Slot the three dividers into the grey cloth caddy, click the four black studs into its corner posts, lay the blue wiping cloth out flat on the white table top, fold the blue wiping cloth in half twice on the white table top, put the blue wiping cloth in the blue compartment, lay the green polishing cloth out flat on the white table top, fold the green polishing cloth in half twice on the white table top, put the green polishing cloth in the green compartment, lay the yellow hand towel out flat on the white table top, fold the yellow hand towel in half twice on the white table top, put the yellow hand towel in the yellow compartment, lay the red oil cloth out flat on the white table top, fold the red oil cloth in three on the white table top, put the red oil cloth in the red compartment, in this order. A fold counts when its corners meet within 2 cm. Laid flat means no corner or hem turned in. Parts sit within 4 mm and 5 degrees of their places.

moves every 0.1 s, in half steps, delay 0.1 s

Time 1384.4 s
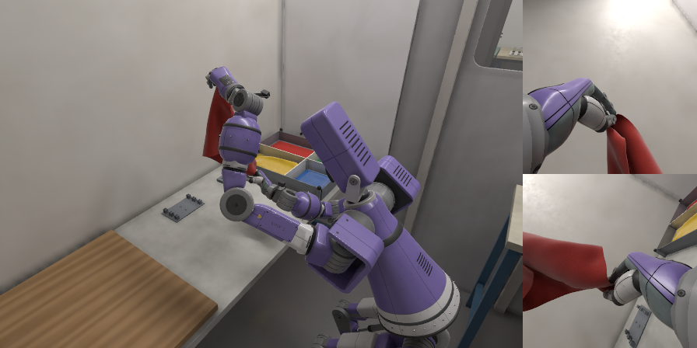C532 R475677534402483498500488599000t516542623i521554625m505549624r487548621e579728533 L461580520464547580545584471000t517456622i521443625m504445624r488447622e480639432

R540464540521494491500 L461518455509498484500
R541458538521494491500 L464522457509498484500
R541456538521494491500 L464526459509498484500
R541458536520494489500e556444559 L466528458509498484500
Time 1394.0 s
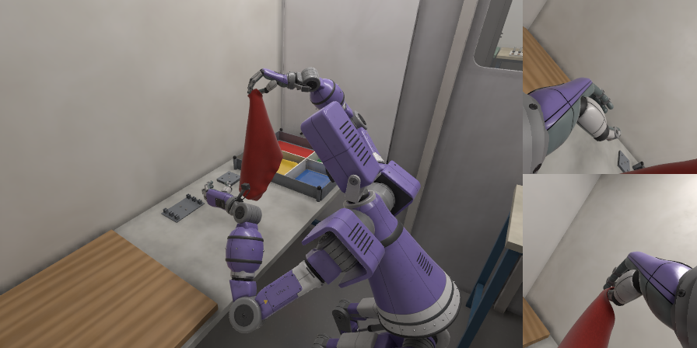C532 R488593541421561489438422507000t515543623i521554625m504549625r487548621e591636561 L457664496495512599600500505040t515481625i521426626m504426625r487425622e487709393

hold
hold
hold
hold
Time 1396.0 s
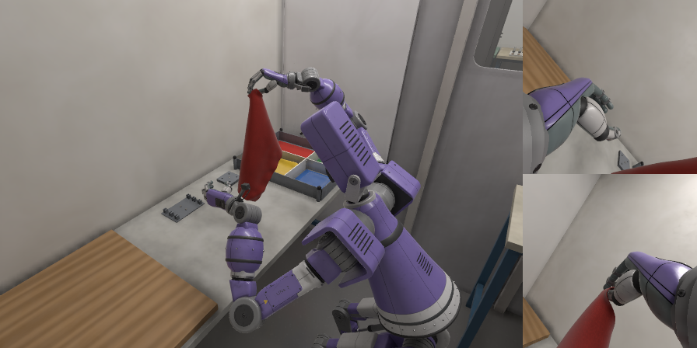C532 R488593541421561489438422507000t515543623i521554625m504549625r487548621e591636561 L457664496495512599600500505040t515481625i521426626m504426625r487425622e487709393

hold
hold
hold
hold
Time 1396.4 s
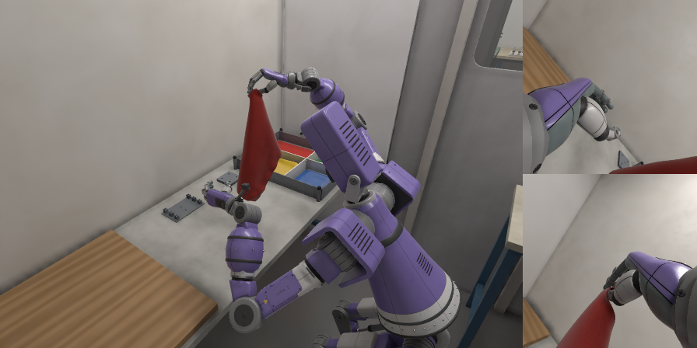C532 R488593541421561489438422507000t515543623i521554625m504549625r487548621e591636561 L457664496495512599600500505040t515481625i521426626m504426625r487425622e487709393

hold
hold
hold
hold
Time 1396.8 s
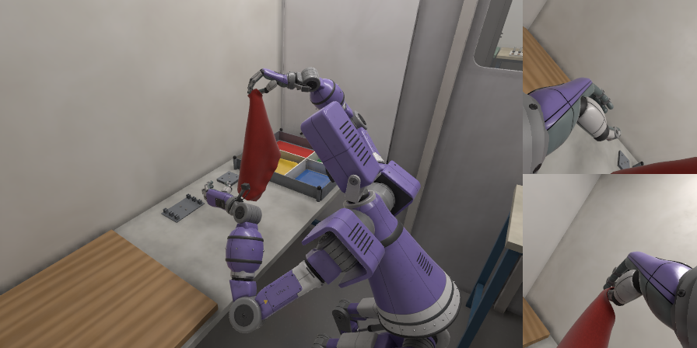C532 R488593541421561489438422507000t515543623i521554625m504549625r487548621e591636561 L457664496495512599600500505040t515481625i521426626m504426625r487425622e487709393

hold
hold
hold
hold
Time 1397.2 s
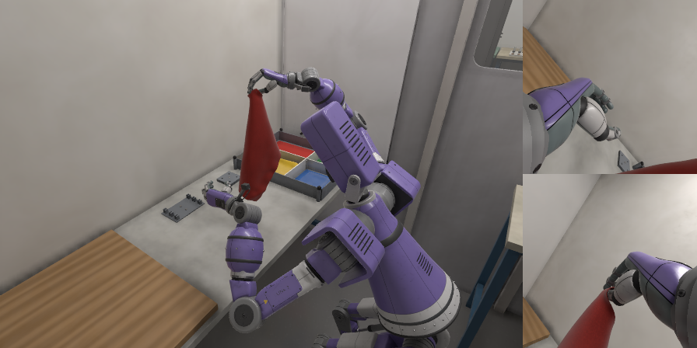C532 R488593541421561489438422507000t515543623i521554625m504549625r487548621e591636561 L457664496495512599600500505040t515481625i521426626m504426625r487425622e487709393

hold
hold
hold
hold
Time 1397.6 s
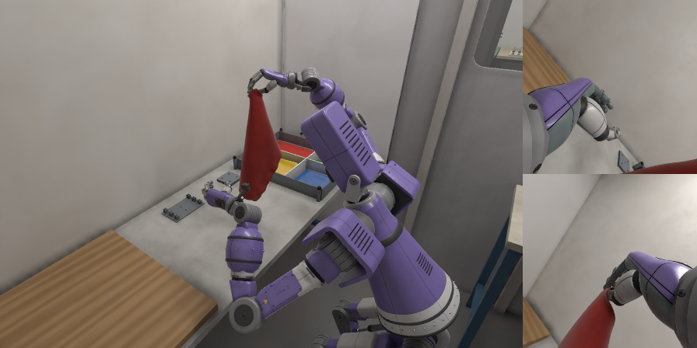C532 R488593541421561489438422507000t515543623i521554625m504549625r487548621e591636561 L457664496495512599600500505040t515481625i521426626m504426625r487425622e487709393

hold
hold
hold
hold
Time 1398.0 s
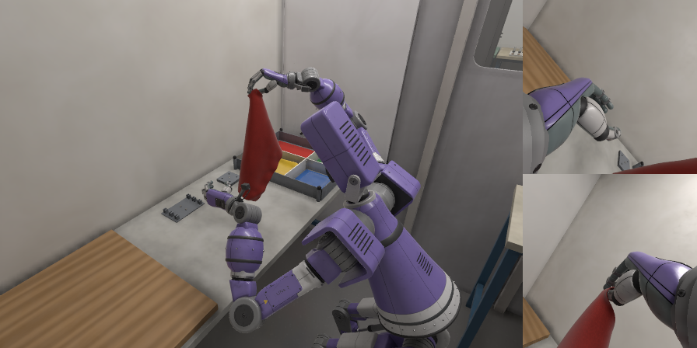C532 R488593541421561489438422507000t515543623i521554625m504549625r487548621e591636561 L457664496495512599600500505040t515481625i521426626m504426625r487425622e487709393

hold
hold
hold
hold
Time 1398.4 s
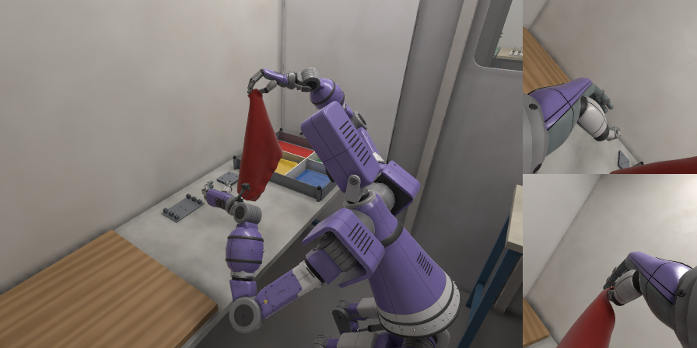C532 R488593541421561489438422507000t515543623i521554625m504549625r487548621e591636561 L457664496495512599600500505040t515481625i521426626m504426625r487425622e487709393

hold
hold
hold
hold
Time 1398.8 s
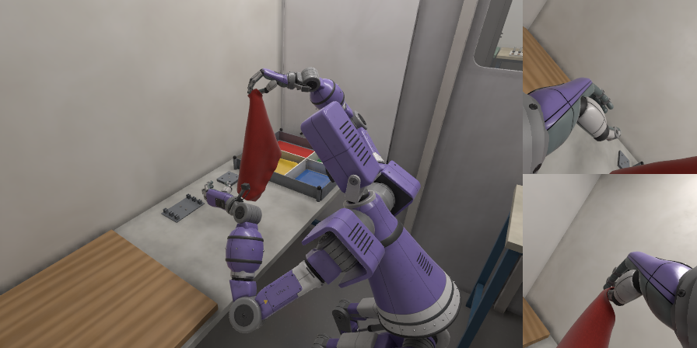C532 R488593541421561489438422507000t515543623i521554625m504549625r487548621e591636561 L457664496495512599600500505040t515481625i521426626m504426625r487425622e487709393

hold
hold
hold
hold
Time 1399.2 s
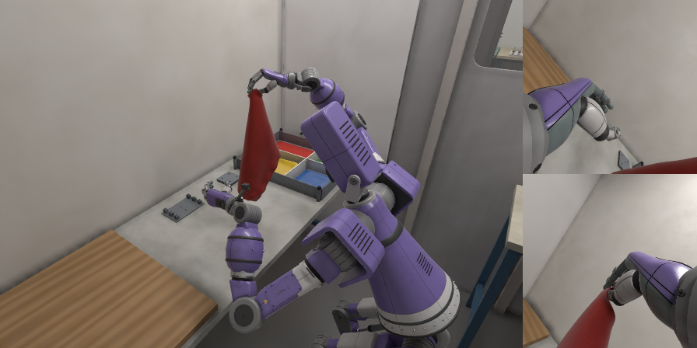C532 R488593541421561489438422507000t515543623i521554625m504549625r487548621e591636561 L457664496495512599600500505040t515481625i521426626m504426625r487425622e487709393

hold
hold
hold
hold
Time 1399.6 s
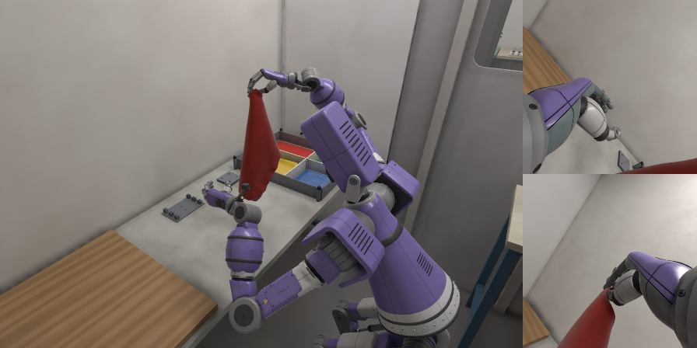C532 R488593541421561489438422507000t515543623i521554625m504549625r487548621e591636561 L457664496495512599600500505040t515481625i521426626m504426625r487425622e487709393

hold
hold
hold
hold
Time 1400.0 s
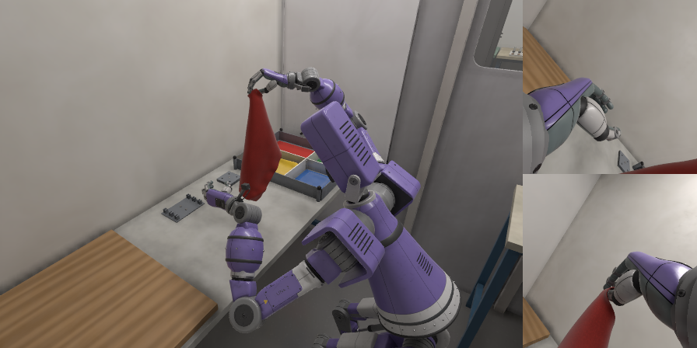C532 R488593541421561489438422507000t515543623i521554625m504549625r487548621e591636561 L457664496495512599600500505040t515481625i521426626m504426625r487425622e487709393

hold
hold
hold
hold
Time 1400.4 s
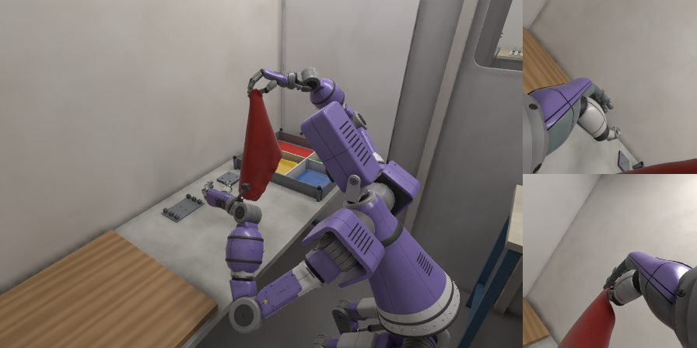C532 R488593541421561489438422507000t515543623i521554625m504549625r487548621e591636561 L457664496495512599600500505040t515481625i521426626m504426625r487425622e487709393

hold
hold
hold
hold
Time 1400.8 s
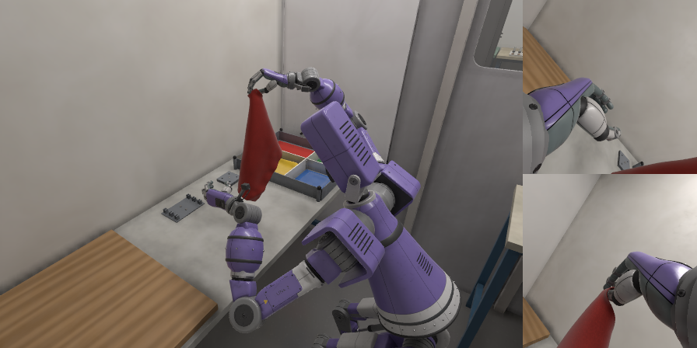C532 R488593541421561489438422507000t515543623i521554625m504549625r487548621e591636561 L457664496495512599600500505040t515481625i521426626m504426625r487425622e487709393

hold
hold
hold
hold
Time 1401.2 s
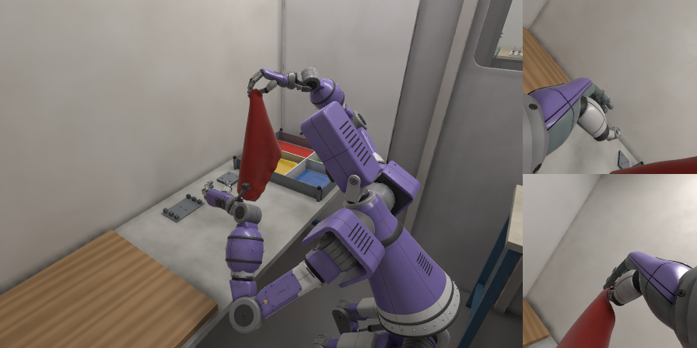C532 R488593541421561489438422507000t515543623i521554625m504549625r487548621e591636561 L457664496495512599600500505040t515481625i521426626m504426625r487425622e487709393

hold
hold
hold
hold
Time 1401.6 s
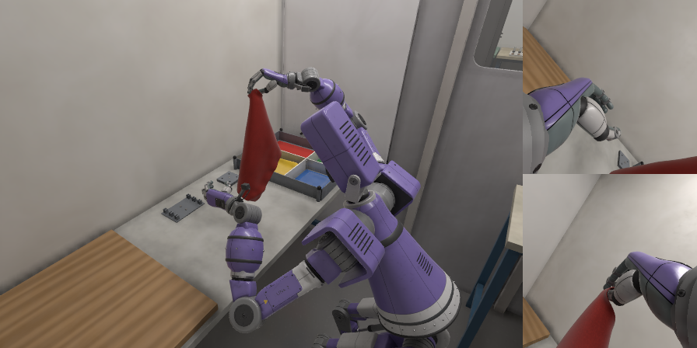C532 R488593541421561489438422507000t515543623i521554625m504549625r487548621e591636561 L457664496495512599600500505040t515481625i521426626m504426625r487425622e487709393

hold
hold
hold
hold
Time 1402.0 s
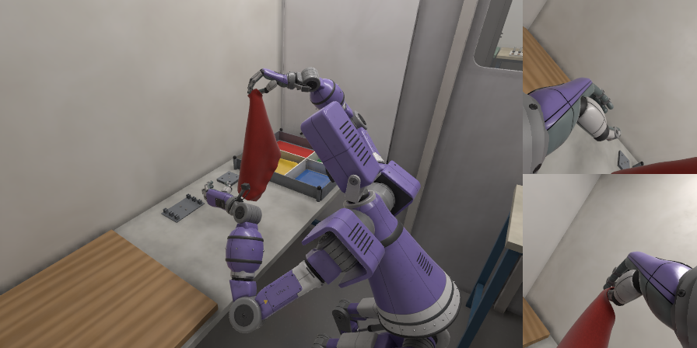C532 R488593541421561489438422507000t515543623i521554625m504549625r487548621e591636561 L457664496495512599600500505040t515481625i521426626m504426625r487425622e487709393

hold
hold
hold
hold
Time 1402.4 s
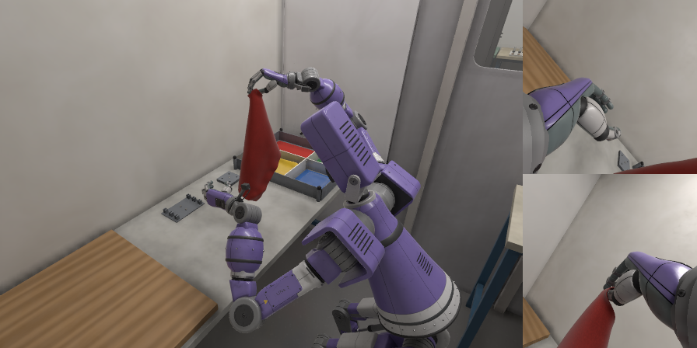C532 R488593541421561489438422507000t515543623i521554625m504549625r487548621e591636561 L457664496495512599600500505040t515481625i521426626m504426625r487425622e487709393

hold
hold
hold
hold
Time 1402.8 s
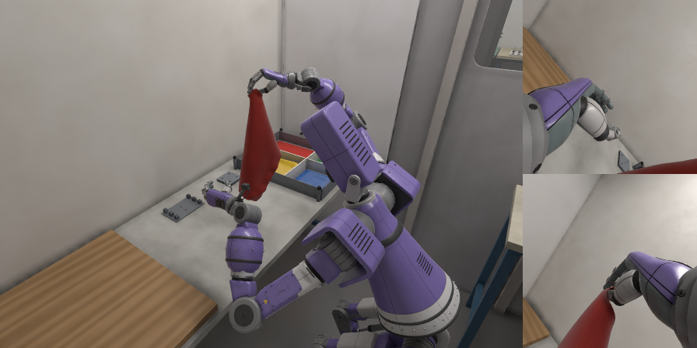C532 R488593541421561489438422507000t515543623i521554625m504549625r487548621e591636561 L457664496495512599600500505040t515481625i521426626m504426625r487425622e487709393

hold
hold
hold
hold
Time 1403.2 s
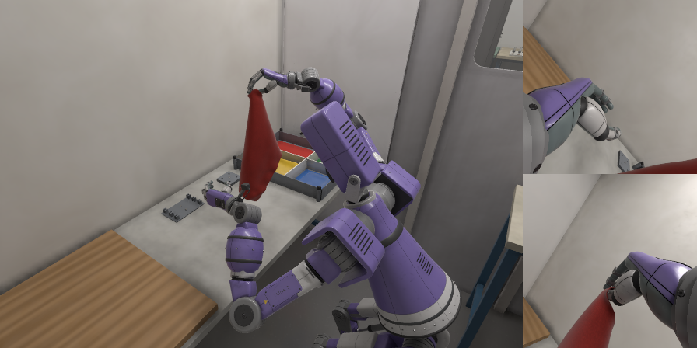C532 R488593541421561489438422507000t515543623i521554625m504549625r487548621e591636561 L457664496495512599600500505040t515481625i521426626m504426625r487425622e487709393

hold
hold
hold
hold
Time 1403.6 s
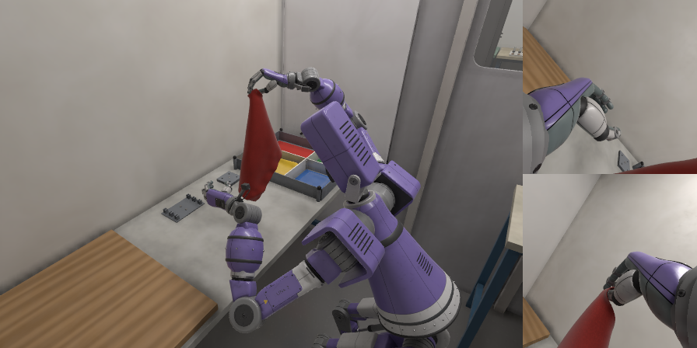C532 R488593541421561489438422507000t515543623i521554625m504549625r487548621e591636561 L457664496495512599600500505040t515481625i521426626m504426625r487425622e487709393

hold
hold
hold
hold
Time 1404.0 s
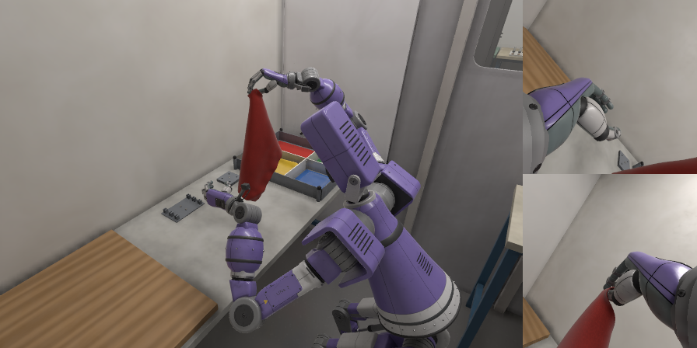C532 R488593541421561489438422507000t515543623i521554625m504549625r487548621e591636561 L457664496495512599600500505040t515481625i521426626m504426625r487425622e487709393

hold
hold
hold
hold
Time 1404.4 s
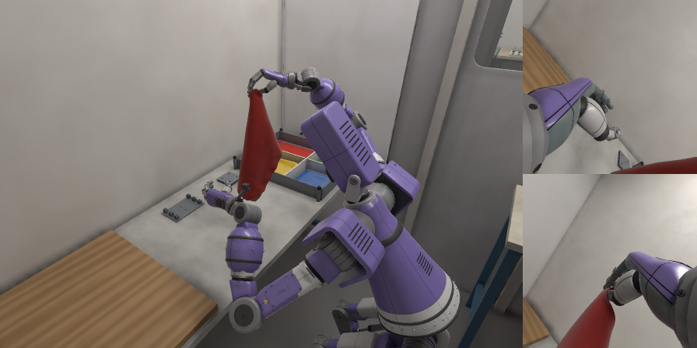C532 R488593541421561489438422507000t515543623i521554625m504549625r487548621e591636561 L457664496495512599600500505040t515481625i521426626m504426625r487425622e487709393

hold
hold
hold
hold
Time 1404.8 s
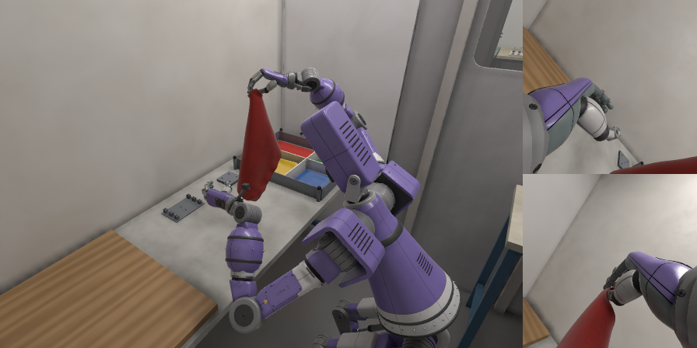C532 R488593541421561489438422507000t515543623i521554625m504549625r487548621e591636561 L457664496495512599600500505040t515481625i521426626m504426625r487425622e487709393

hold
hold
hold
hold
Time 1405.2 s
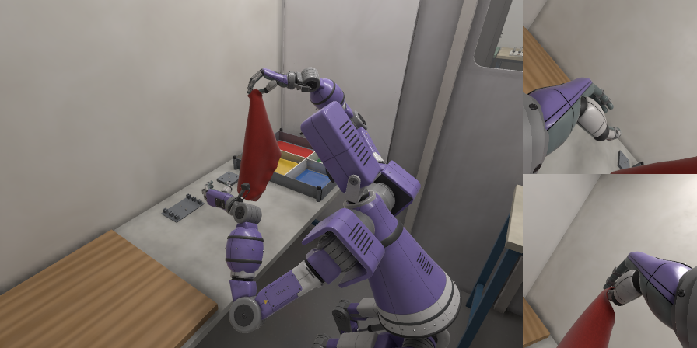C532 R488593541421561489438422507000t515543623i521554625m504549625r487548621e591636561 L457664496495512599600500505040t515481625i521426626m504426625r487425622e487709393

hold
hold
hold
hold
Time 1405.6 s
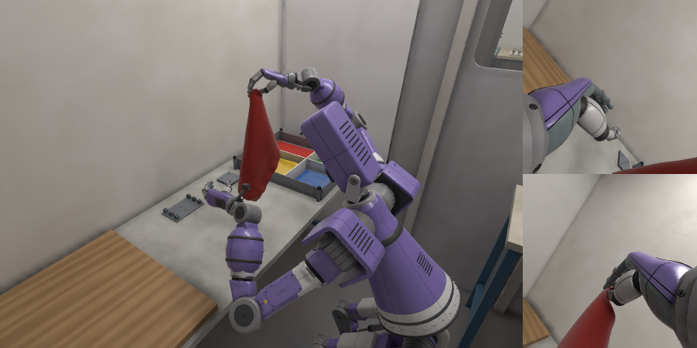C532 R488593541421561489438422507000t515543623i521554625m504549625r487548621e591636561 L457664496495512599600500505040t515481625i521426626m504426625r487425622e487709393

hold
hold
hold
hold
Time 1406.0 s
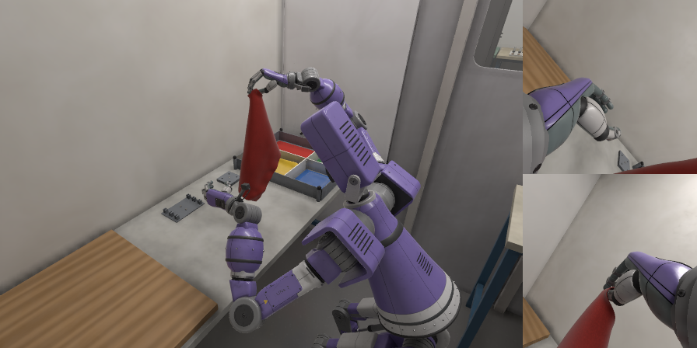C532 R488593541421561489438422507000t515543623i521554625m504549625r487548621e591636561 L457664496495512599600500505040t515481625i521426626m504426625r487425622e487709393

hold
hold
hold
hold
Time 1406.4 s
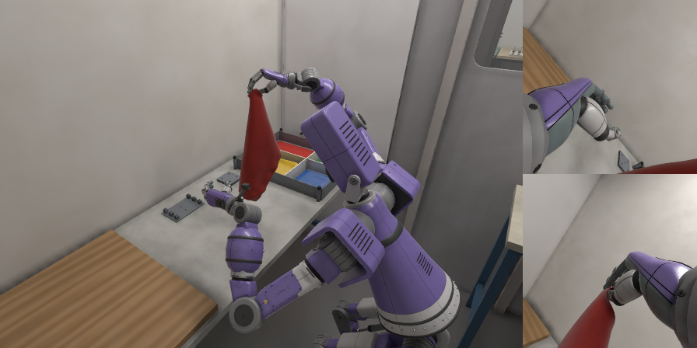C532 R488593541421561489438422507000t515543623i521554625m504549625r487548621e591636561 L457664496495512599600500505040t515481625i521426626m504426625r487425622e487709393

hold
hold
hold
hold
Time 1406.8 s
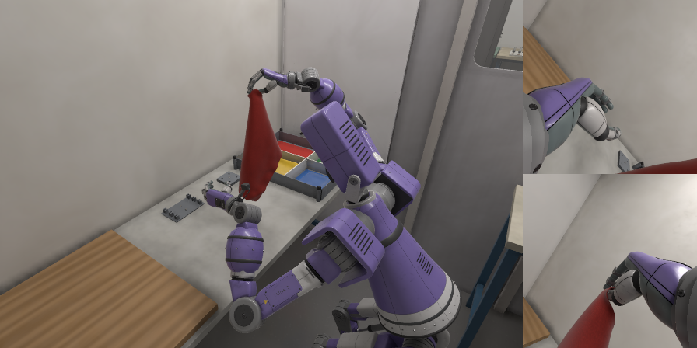C532 R488593541421561489438422507000t515543623i521554625m504549625r487548621e591636561 L457664496495512599600500505040t515481625i521426626m504426625r487425622e487709393

hold
hold
R499504496500496500500 L500500498500502500500
R501506494500490500500 L499502496500504500500
R504508491498484502500 L501500494502506500500
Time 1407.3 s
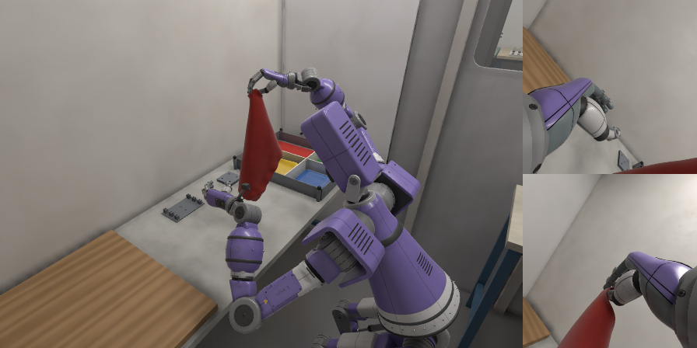C532 R488593541421561488438421507000t515543623i521554625m504549625r487548621e591637561 L457664495495512599600500505040t515481625i521426626m504426625r487425622e487709393

R506510488498482502500 L500498492502508500500
R505512487498480502500 L500498492500510500500
R503510487498480502500 L500500492500510500500i500501500
R503510487498478502500 L501502494502510500500
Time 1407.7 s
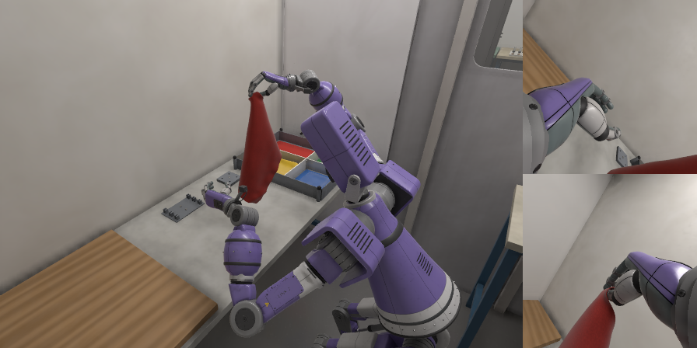C532 R489595538423559478439421499000t515543623i521554625m504549625r487548621e590641563 L457664494501512599600500499040t515481625i521426626m504426625r487425622e487708389

R505510487498478502500 L501502494502508500500
R503510487498480502500 L500500492500508500500
R503510487498480502500 L500500492500510500500t500499500m500501500r500501500
R503512487498478502500 L500498492500510500500
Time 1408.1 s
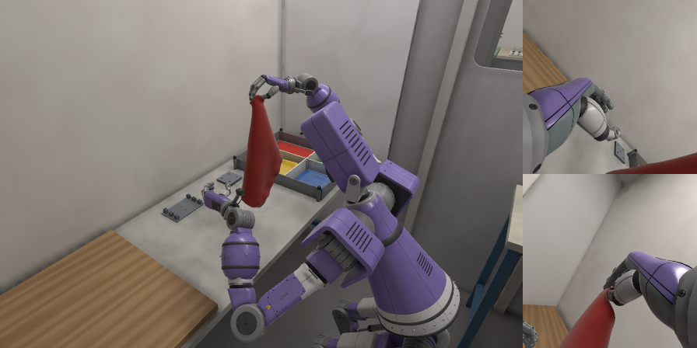C532 R490597535426558466442419491000t515543623i521554625m504549625r487548621e587646564 L457664493508511599600500492039t515481625i521426626m504426625r487425622e488706385

R504512489498478502500 L501498494502508500500
R504512489498480500500e485514499 L501500494502508500500
R503510487498480500500 L500502492500510500500
R503510487498480502500 L500500490500510500500
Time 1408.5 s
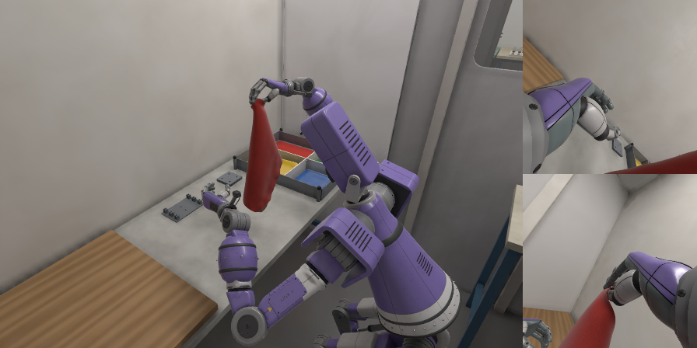C532 R491600532431556454445418483000t515543623i521554625m504550625r487548621e584650564 L458664491514510598599500486038t515480625i521426626m504427625r487426622e489704381

R501510487498478502500 L500500490502510500500
R501510487500478502500 L500500492502508500500
R503510487498480502500 L500500492500508500500t500499500i500501500e503476477
R505510485498480502500 L502500491500510500500
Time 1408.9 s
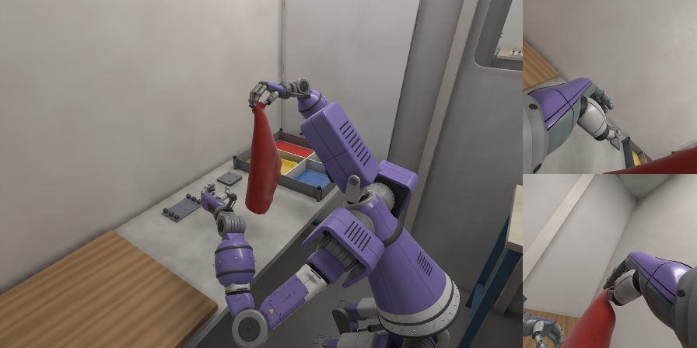C532 R492602529439555443450417475000t515543623i521554625m504550625r487548621e579653563 L458664489521509597598500479038t515480625i521426626m504427625r487426622e490701376

R505510487498480502500 L500500492500510500500
R503510485498478502500 L500500492500508500500
R501510487498478502500 L500498492502508500500m500501500r500501500
R501510485498480500500 L502500491502510500500
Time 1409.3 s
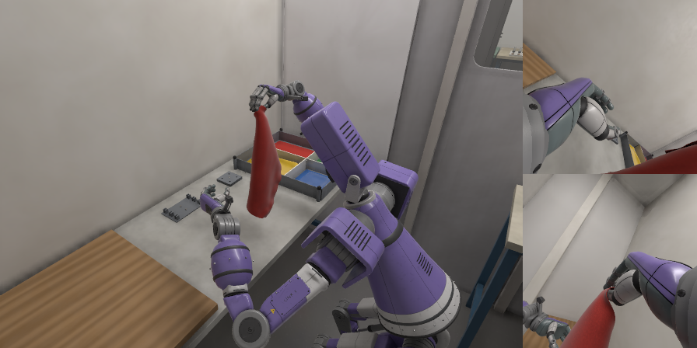C532 R494604525447553433456416469000t515543623i521554625m504550625r487548621e574656561 L459664487528509596596500472037t515479625i521427626m504427625r487426622e490695371

R500510484498480500500 L503502493500510500500
R500510484500480502500 L501500494500508500500
R501512485500480502500 L501500494502508500500
R503512485498480502500 L501502494500510500500
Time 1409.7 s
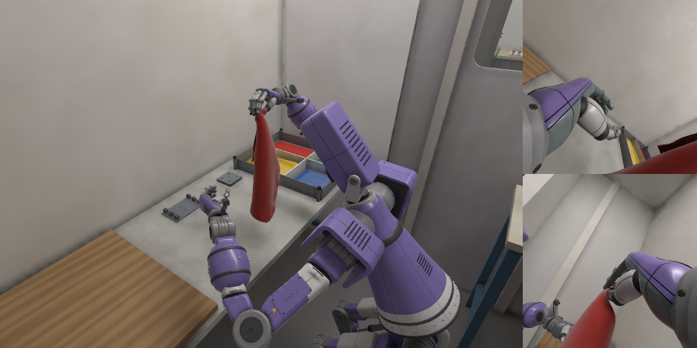C532 R494606521457552426462415463000t515543623i521554625m504550625r487548621e568658559 L459664485534508593594500465036t515479625i521427626m504428625r488427622e491692369

R501512485498480502500e481504488 L498500492500510500500
R501510485498478502500 L500500492502508500500
R503510485498478502500 L501500494502508500500t500499500i500501500e502500498
R503510485498478502500 L501500494500510500500
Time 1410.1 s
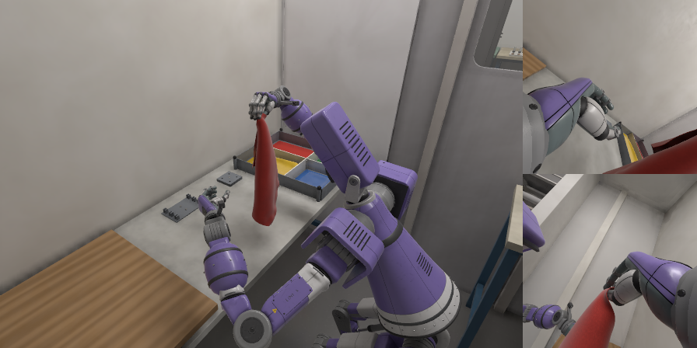C532 R495609518468550419470414459000t515543623i521554625m504550625r487548621e564659556 L459664484541508591591500459036t515479625i521427626m504428625r488427622e491692368

R501508487498480502500e468504476 L501500494500510500500
R502506489500484500500 L501500496
R500506492500490500500 L501500496500504500500
R503500495500494502500 L502498498500504500500
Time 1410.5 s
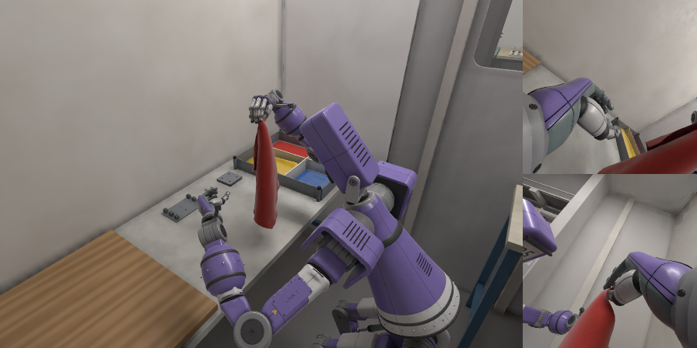C532 R496611515480549415477413455000t515543623i521554625m504550625r487548621e558660552 L460664482546507588589500454035t515478625i521428626m504428625r488427622e491693368

hold
R500500500
hold
hold
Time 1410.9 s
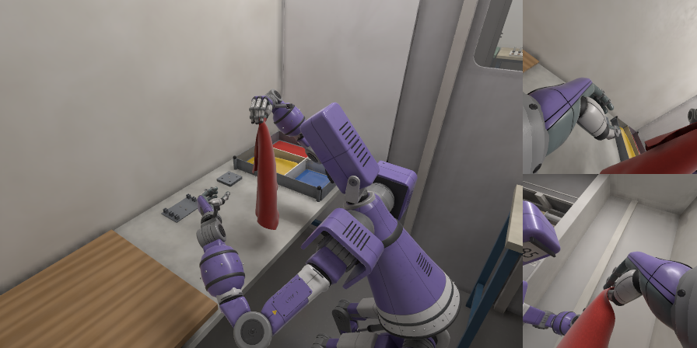C532 R496611514482549415479413455000t515543623i521554625m504550625r487548621e557659551 L460664482548507588588500452035t515478625i521428626m504428625r488427622e491694369

hold
hold
hold
hold
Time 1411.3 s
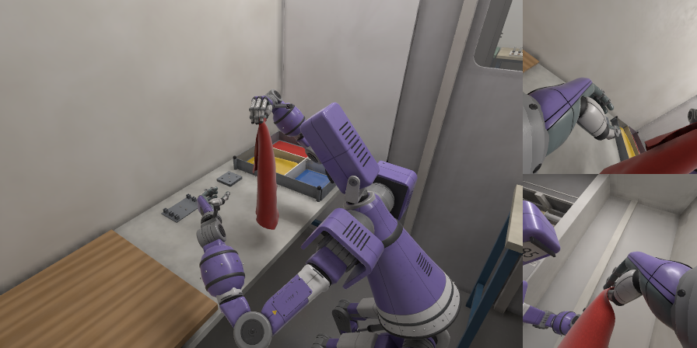C532 R496611514482549415479413455000t515543623i521554625m504550625r487548621e557659551 L460664482548507588588500452035t515478625i521428626m504428625r488427622e491694369

hold
hold
hold
hold
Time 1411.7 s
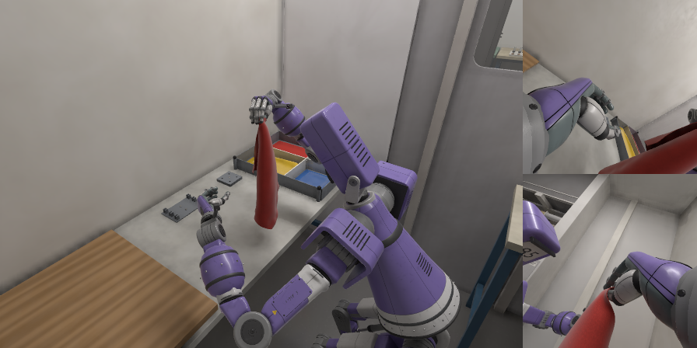C532 R496611514482549415479413455000t515543623i521554625m504550625r487548621e557659551 L460664482548507588588500452035t515478625i521428626m504428625r488427622e491694369

hold
hold
hold
hold
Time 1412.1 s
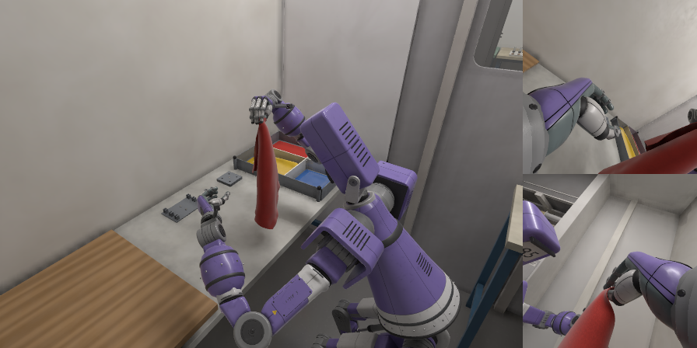C532 R496611514482549415479413455000t515543623i521554625m504550625r487548621e557659551 L460664482548507588588500452035t515478625i521428626m504428625r488427622e491694369

hold
hold
hold
hold
